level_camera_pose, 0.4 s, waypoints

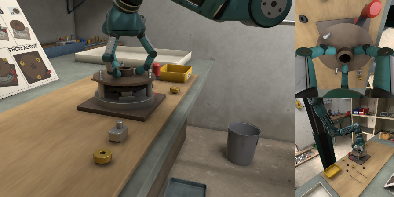R -54 147 588, 0 100 0, 58 0 -81, 50, tips 0 -33 138, 29 17 139, -29 17 138. Base. Camera 237, 1 34 94, 100 -2 0
R487537397500600500558500419050t500500500i500500500m500500500 B500500500

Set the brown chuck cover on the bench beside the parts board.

R486537397500600500558500419042t500504498i496498498m504498498
